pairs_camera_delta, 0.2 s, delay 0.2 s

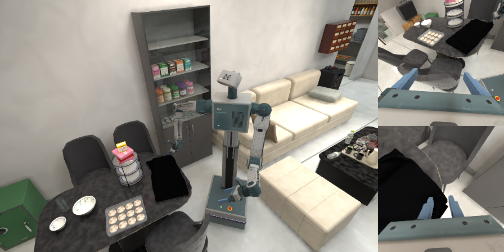R -210 288 2059, -50 54 68, 28 -64 71, 36. L 221 449 1224, -75 39 54, 47 -25 84, 110. Camera 2162, -8 -83 -55

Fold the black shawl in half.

R: position x=-3 y=-2 z=-1 rotation rx=+6.8 ry=-4.2 rz=-10.0 grip=+3 | L: position x=+0 y=+0 z=+0 rotation rx=+0.0 ry=+0.0 rz=+0.1
